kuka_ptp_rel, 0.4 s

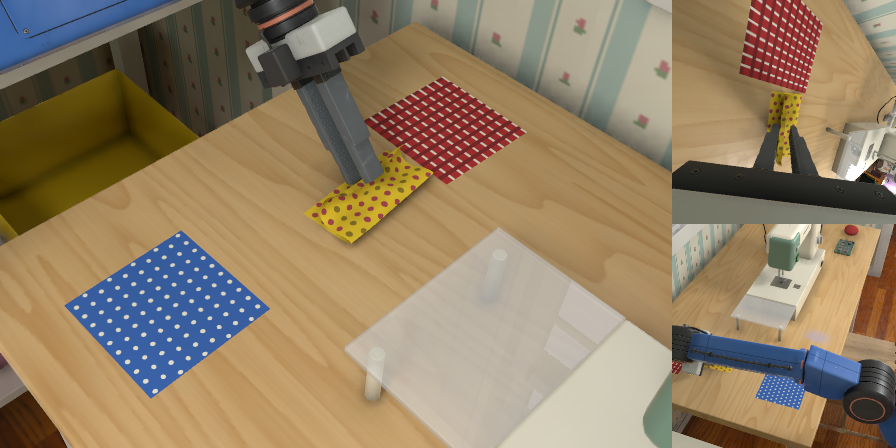R joints 86 42 51 -38 87 2, 164 -992 27, -61 -5 -79, -79 -5 62, 20. Camera -257 -545 615, 48 -47 -74, -68 -73 2

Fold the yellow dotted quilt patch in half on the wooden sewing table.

PTP_REL {A1 2.72, A2 0.43, A3 -8.38, A4 14.45, A5 3.98, A6 -6.16}
